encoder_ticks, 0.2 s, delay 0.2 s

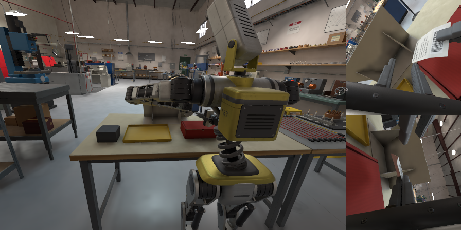R joints 64 31 -111 115 -46 -62 21, 448 30 164, 82 57 -2, 2 1 100, 0. L joints 73 49 -104 139 -7 -81 32, 444 123 201, 92 -14 -36, -39 -39 -83, 33. Torso joints 442. Base. Camera -512 311 485, 94 -10 -32, -9 -99 5
2778,2396,782,3361,1529,1341,2287,0,2879,2611,867,3626,1965,1123,2417,33,442,0,0,2048

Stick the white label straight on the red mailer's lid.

2677,2352,819,3380,1560,1089,2187,0,2905,2435,1068,3498,2380,928,2535,33,442,0,0,2048
